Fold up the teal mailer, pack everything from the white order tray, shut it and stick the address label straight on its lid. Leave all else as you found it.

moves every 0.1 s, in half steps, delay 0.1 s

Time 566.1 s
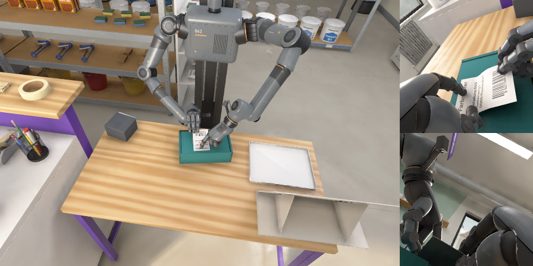C548 R506713451506523403493403477000t517542623i524552624m506553624r487548621e434696548 L525718435498599510582496557003t535444609i530390621m506459564r487463559e603613482

hold
R499496502t503515494i499490496m500493496
R499492502t500499500i500499500m500499500
Ri500501500m500501500r500501500
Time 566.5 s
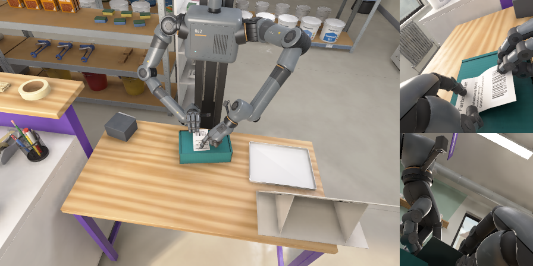C548 R506713451506523403493403476000t517541623i524552624m506553624r487548621e433696548 L525718435497599510582497557003t535444609i530390621m506459564r487463559e603613482

Rt500499500i500502500m500502500r500502500
Rt500499500i500502500m500503500r500503500
Rt500498500i500503500m500503500r500504500
Rt500495500i500505500m500505500r499510500
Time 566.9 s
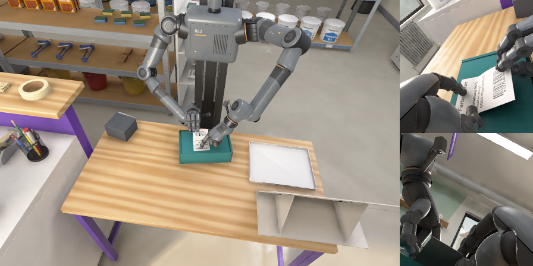C548 R506712451506523403493403477000t517539623i524555625m506555625r487550621e433696548 L525718435497599510582497557003t535444609i530390620m506459564r487463559e603613482

Rt500494500r499510500
Rt500494500i500504500m500503500
hold
R500500504t500497500m500501500
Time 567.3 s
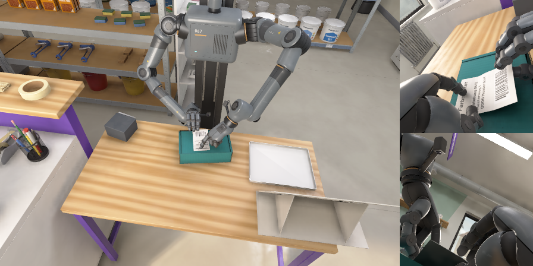C548 R506712451506523403493403477010t517532623i525559624m506559624r486560621e433696548 L525718435497599510582497557003t535444609i530390620m506459564r487463559e603613482

R498498527501500503500
R498496550502500504500t500501500
R502496559511498504500
R505496554519496504500t500503499
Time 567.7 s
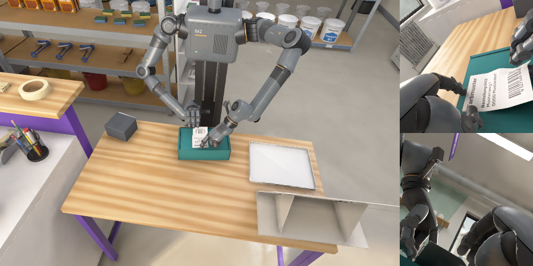C548 R505712458506525403495403474014t517529624i525560624m506560624r486560621e431696551 L525718435497599510582497557004t535444609i530389620m506459564r487463559e603613482

R505498531512498503500t499503499
R502500508t499503499
hold
Rt500502500
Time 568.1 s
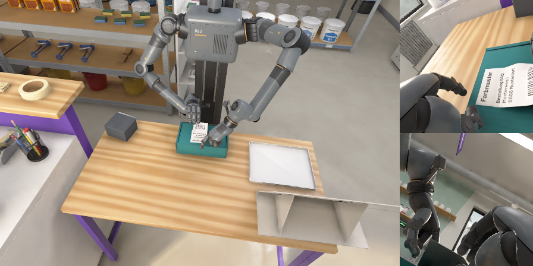C548 R506712464507533406497406467011t516533623i525560624m506560624r486560621e428695557 L525718435498599510582496557003t535444609i529390621m506459564r487463559e603613482

hold
hold
hold
hold
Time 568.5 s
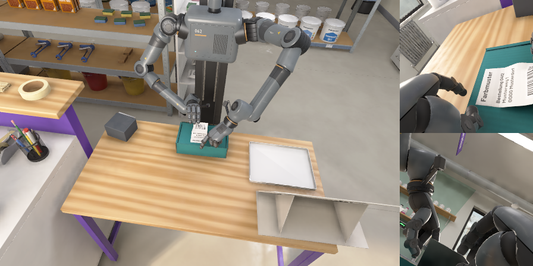C548 R506712464507533406497406467009t516534623i525560624m506560624r486560621e428695557 L525718435498599510582496557003t535444609i529390621m506459564r487463559e603613482

Rt501500501
hold
hold
hold
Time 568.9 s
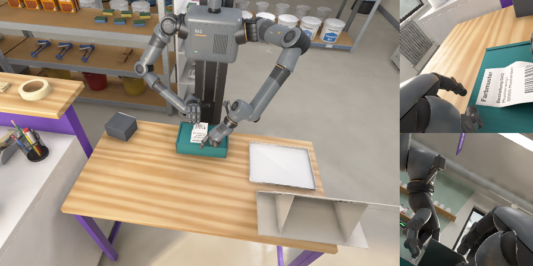C548 R506712464507532406497406467009t517534624i525560624m506560624r486560621e428695557 L525718435498599510582496557003t535444609i529390621m506459564r487463559e603613482

hold
R500500500505504499500t500499500 L504478493503510502500
R499502497513506498500 L508456491507522504500
R499504497513508498500 L504456500507526504500
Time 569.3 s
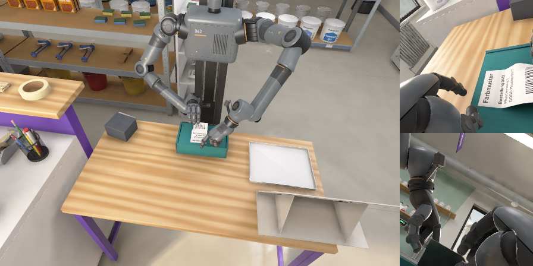C548 R506712463505535407496407464009t517534624i525560624m506560624r486560621e428695557 L526715434497599512585496553003t535444609i529390621m506459564r487463559e604613482

R501504498513510498500 L497468512508526502500
R501502498513510498500 L493478524509528501500
R500502496513508498500 L490484536509528501500
R500502496514508496500t499500499 L489492538507528500500
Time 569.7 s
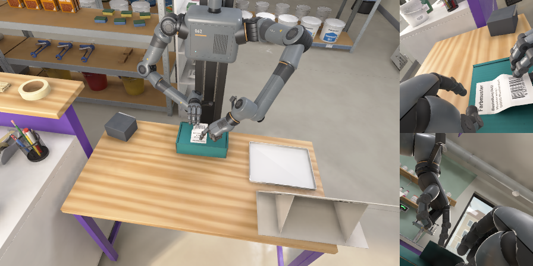C548 R506713463500544410492411456010t517533624i525560624m506560624r486560621e431697560 L526708438499598518594495534003t535444609i529390621m506459564r487463559e605611483

R499502497511508497500 L490500536507528500500
R500500500507506500500 L492512537507528500500
L490518536505526499500
R500500500500500500500 L491512523504516498500
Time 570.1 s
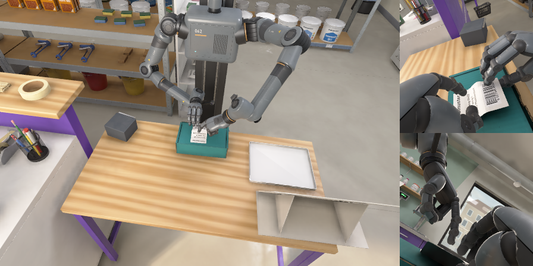C548 R506713462496551414489414450010t516533623i525560624m506560624r486560621e434699562 L524709447504597523599493512003t535444609i529390621m506459564r487463559e603612482

L498504508503504499500
hold
Rt501500501
R500500500
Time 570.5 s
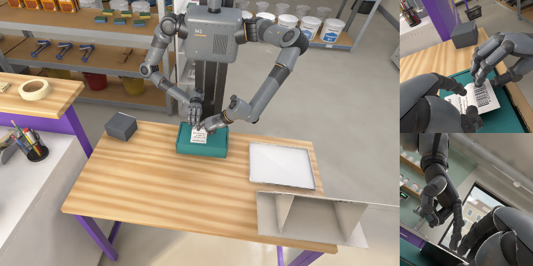C548 R506713462496551414489414450010t516533623i525560624m506560624r486560621e434699562 L523710449505597524599493508003t535444609i529390621m506459564r487463559e601613481

L502510501
L505520503
L505524503
L503520499
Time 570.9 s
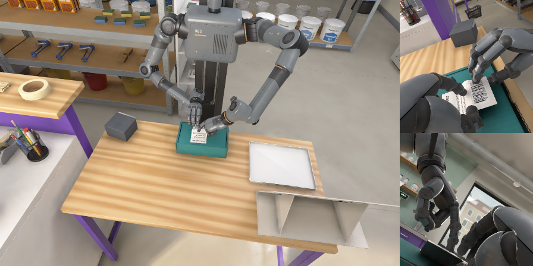C548 R506713462496551414489414450010t517533624i525560624m506560624r486560621e434699562 L524713449505597524599493508003t535444609i529390621m506459564r487463559e602615481

L502516501
L500514500
L500512500
Rt500500499 L500512500
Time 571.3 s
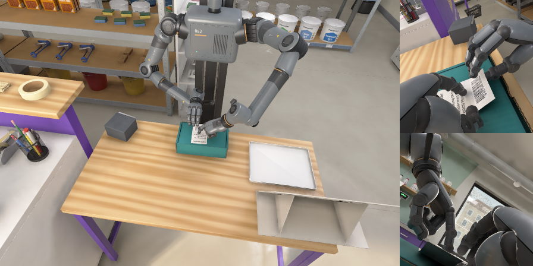C548 R506713462496551414489414450010t517533624i525560624m506560624r486560621e434699562 L524717449505597524599493508003t535444609i530390621m506459564r487463559e601617480

L500510500
L502510501
hold
Rt500503499 L499506502
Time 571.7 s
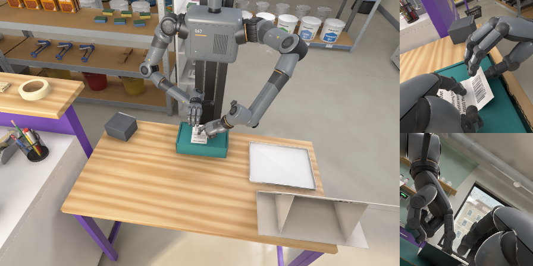C548 R506714462496551414489414450012t517531624i525560624m506560624r486560621e434699562 L524718449504597524599494508004t535444609i530389620m506459564r487463559e602619480

hold
hold
Rt500503500 L499508502
Rt500503500 L500510500
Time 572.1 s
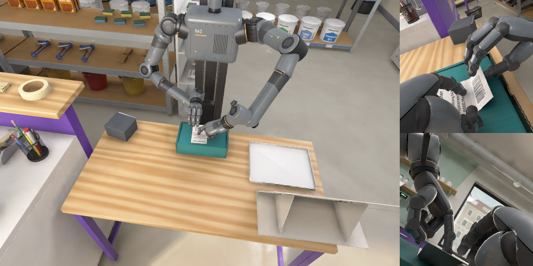C548 R506714462496551414489414450011t516532623i525560624m506560624r486560621e434699562 L524718449504597524599494508003t535444609i530390620m506459564r487463559e602619480

R500498504
R499496506t501503499
R499494506
R499494509t501504499
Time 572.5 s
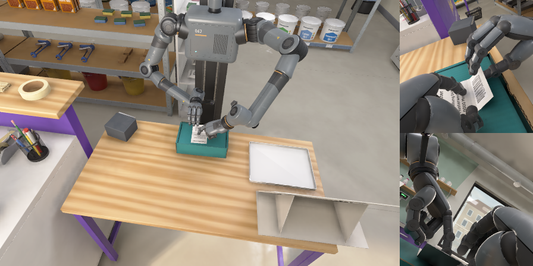C548 R506713463496551414489414450011t517532624i525560624m506560624r486560621e434699562 L524718449503597524600495508004t535444609i530389620m506459564r487463559e602620480

R501496510
R501496510
R501494510t500505499
R502494508
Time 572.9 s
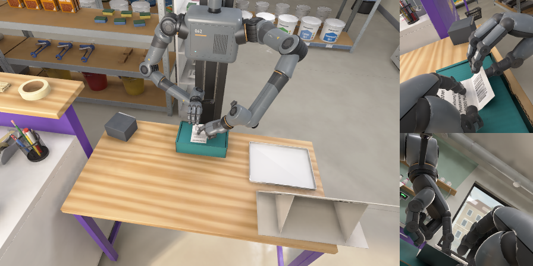C548 R506713464496551414489414450011t517532624i525560624m506560624r486560621e434699563 L524718449503597524600495508004t535444609i530388620m506459564r487463559e602620480

hold
R501496505
hold
hold
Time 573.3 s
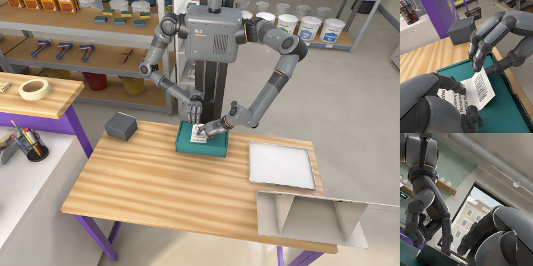C548 R506713465496551414489414450010t517533624i525560624m506560624r486560621e433699563 L524718449503597524600495508005t535444609i530388619m506459564r487463559e602620480

R502496504511500502500t501504498 L501510498
R502494504520498502500
R502492504522498502500
R503492506523498500500
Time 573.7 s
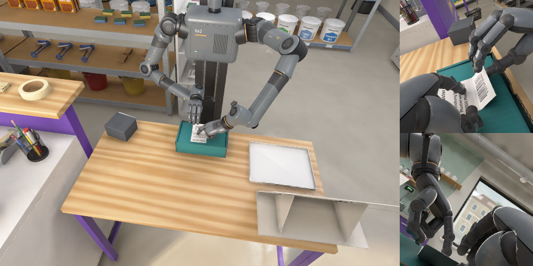C548 R506713465496558419490419442010t517533623i525560624m506560624r486560621e434699565 L524718449503597524600495507004t535444609i530388620m506459564r487463559e602620480

R502492508520498498500
R501494510518498497500
R503494511517498499500 L503510499
R502496508514500499500t500500501
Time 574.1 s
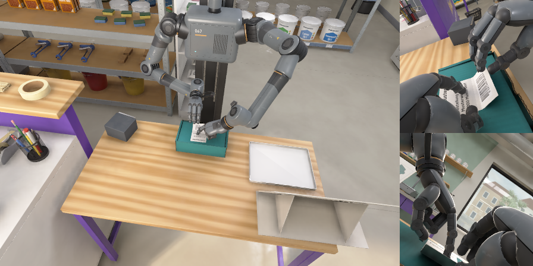C548 R507712467498570429490429431007t518536622i525560624m506560624r486560621e434700567 L524719449503597524600495508005t535444609i530387619m506459564r487463559e602620480

R501498503507500500500t499498501
R501500498503500499500t499497501
hold
hold
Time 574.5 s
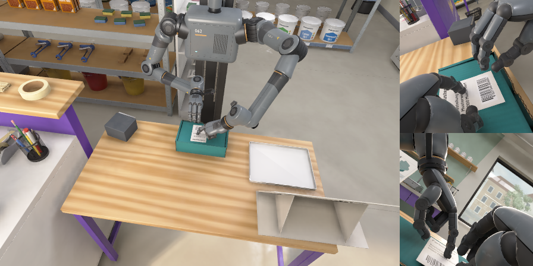C548 R507711468498573432490432427009t517534623i525560624m506560624r486560621e435700569 L524719449503597524600495508005t535444609i530386619m506459564r487463559e602620480

hold
hold
hold
R498502496
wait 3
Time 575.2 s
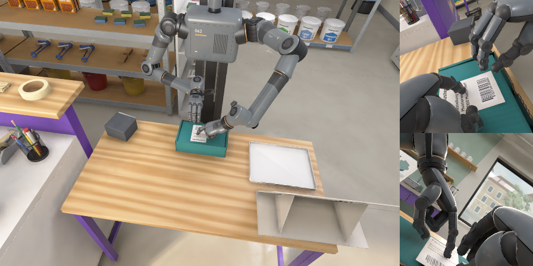C548 R507711468498573432490432427010t517534623i525560624m506560624r486560621e435700568 L524719449503597524600495508005t535444609i530386619m506459564r487463559e602620480

R502472501510502499500t500494500i501506500m500506500r499506500e507504492 L510476494499498495500
R501448505523504497500t500488500i501512500m500512500r499511500e521510489 L521446492497494498500
R504458505525504496500t500484500i502516500m500514500r499511500 L530440492494486506500
R506480501524502498500t500482500i502517500m500515500r499513500 L544454496493480512500
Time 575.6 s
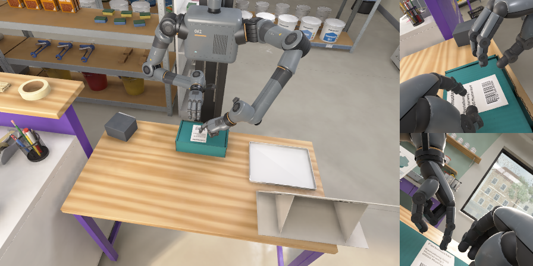C548 R507705468498580440487441421025t517526623i525568624m506568624r486568621e437701567 L527711447502597522599496511003t535444609i530390621m506459564r487463559e604616482

R512494495524500498500t500482500i502517500m500517500r499516500 L551464496494478515500
R517500491524498498500t500481500i502518500m500519500r498521500 L553472492493476517500
R519502491525498496500t500481500i502518500m500520500r498522500 L553478489491476515500
R521502492525500496500t501485500i502517500m500519500r498519499 L553478489491476515500
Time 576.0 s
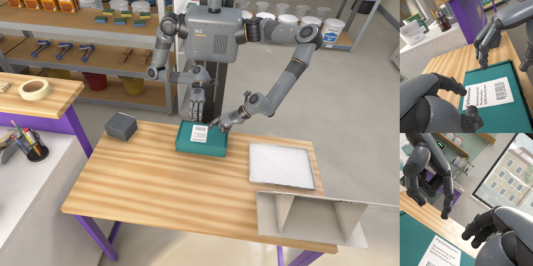C548 R510704468500590456487457411069t517504624i528590625m506589625r484589622e444704563 L537704446487598515595508529003t535444609i529390621m506459564r487463559e620613491

R521504492524500498500t500487498i501512499m500514500r499514499 L552480491493476517500
R518504490524498498500t500492498i501507499 L551484493492476514500
R512506488525498496500 L547486491490474508500
R505506487525500496500e525498466 L540486487490472506500
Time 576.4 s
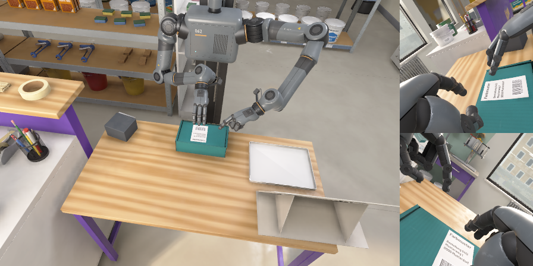C548 R514705466503597475487475404096t517488622i529606623m506606625r482606621e453706556 L548700443475597505587521545003t535444609i529390621m506459564r487463559e634616504

R499508486525500496500m500501500r500501500e510492455 L537486485490472506500
R495508481525500496500e498486448 L537488485491472504500
R495508474525500496500e494482443 L538490483491472504500
R496506467523500497500e496480444 L536490482489472503500
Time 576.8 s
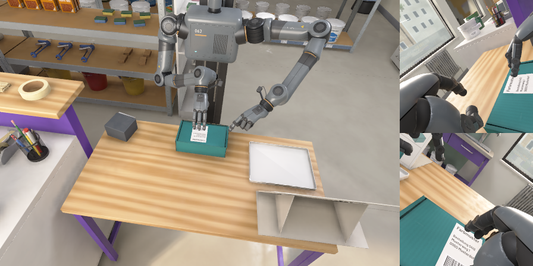C548 R514707463506600494487495401096t517487622i529605624m506607625r482607621e456704547 L556697440472596492575527561003t535444609i529390621m506459564r487463559e641618514

R496508467521500496500e504484454 L532492484491476504500
R495508469518500497500e506486462 L529494487492478502500
R495506476515500497500e500486468 L527494486493478500500
R495502488 L528492484493476500500
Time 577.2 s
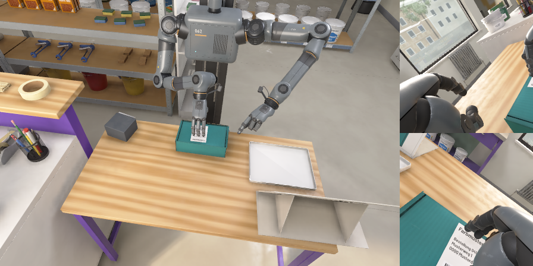C548 R513709457508599510487511401096t517487622i529605624m506607625r482607621e457701536 L564695436473594480562533572003t535444609i529390621m506459564r487463559e645623523

L527492481496474500500
L527492479505474496500
L526490476512476491500
L527490474514476488500
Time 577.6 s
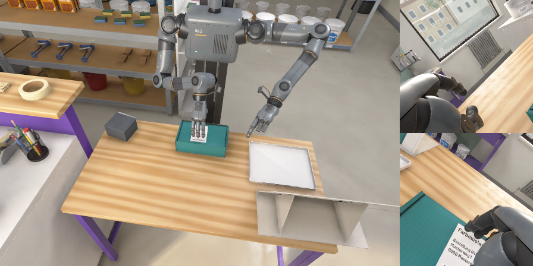C548 R513709456508599512487513402096t517487622i529605624m506607625r482607621e456699534 L570693431479595476547531582003t535444609i529390621m506459564r487463559e647625526

L525494478515476486500
L523494477515476486500
L521494473516476489500
L520494470516476489500
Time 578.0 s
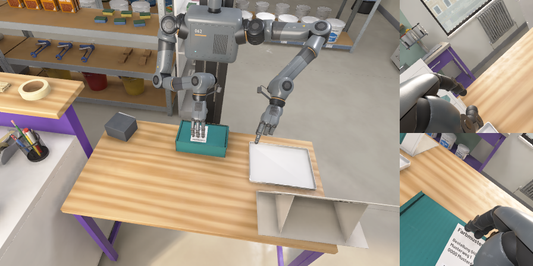C548 R513709456508599512487513402096t517487622i529605624m506607625r482607621e456699534 L576692426491599485534517593003t535444609i529390621m506459564r487463559e645621522

L516496477513480489500
R500500500
hold
L500498500
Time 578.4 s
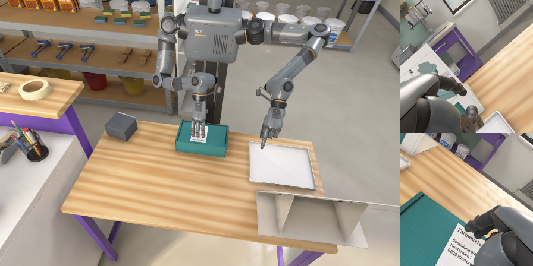C548 R513709456508599512487513402096t517487622i529605624m506607625r482607621e456699534 L579692422498600492524508597003t535444609i529390621m506459564r487463559e643622517

hold
hold
hold
hold
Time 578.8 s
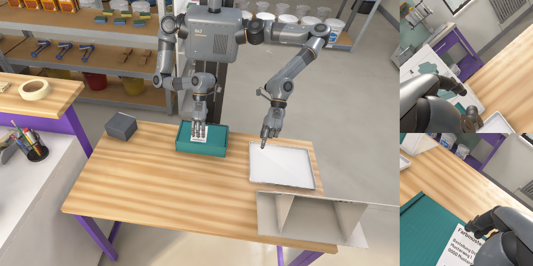C548 R513709456508599512487513402096t517487622i529605624m506607625r482607621e456699534 L579691422498600492524508597003t535444609i529390621m506459564r487463559e643622517

hold
R502510501
R503520499
R503522499
R502516501
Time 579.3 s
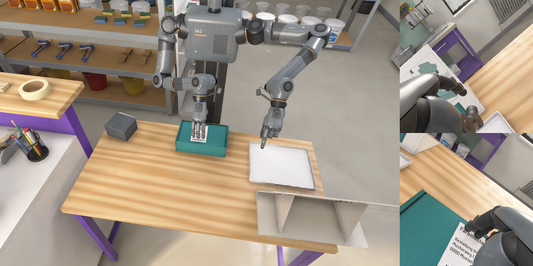C548 R513711456508599512487513402096t517487622i529605624m506607625r482607621e456700535 L579691422498600492524508597003t535444609i529390621m506459564r487463559e643622517

R500514500
R500516500
R500518500
R500520500 L499502497
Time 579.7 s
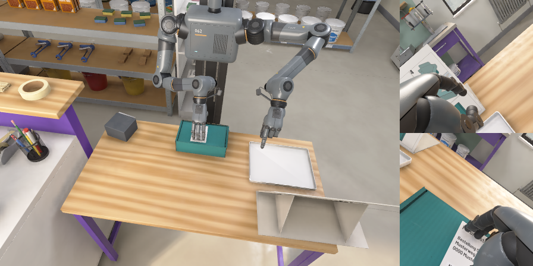C548 R514713456508599510487511402096t517487622i529605624m506607624r482607621e456700536 L579691422498600492524508597003t535444609i529390621m506459564r487463559e643622517

hold
hold
hold
R500506500
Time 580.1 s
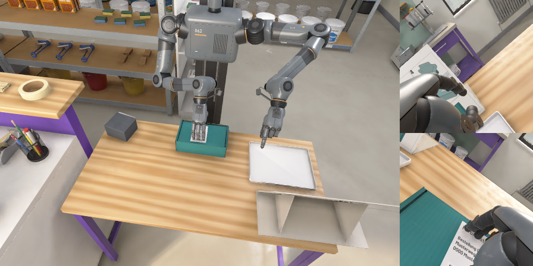C548 R514714456507599508486509401096t517487622i529605624m506606624r482607621e456700536 L579691422498600492524508597003t535444609i529390621m506459564r487463559e643622517

R499496502
R499488506m500501501
R502482513
R503482523
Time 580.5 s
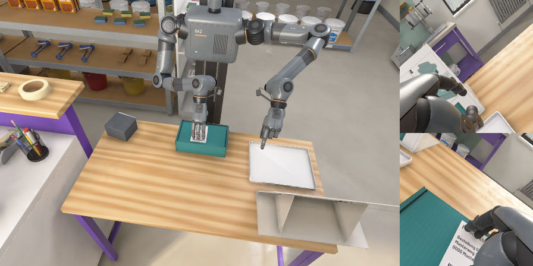C548 R514712457508599511487512402096t517487622i529605624m506608625r482607621e456700536 L579692422498600492524508597003t535444609i529390621m506459564r487463559e643622517

R505488531m500499500
R506498536
R506510536
R504518525
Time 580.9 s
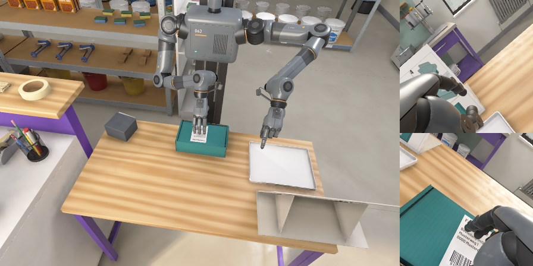C548 R515711464508599511487512402096t517487622i529605624m506607625r482607621e456701539 L579691422498600492524508597003t535444609i529390621m506459564r487463559e643622517

R503518511
R501518503
R498516499
R498516499
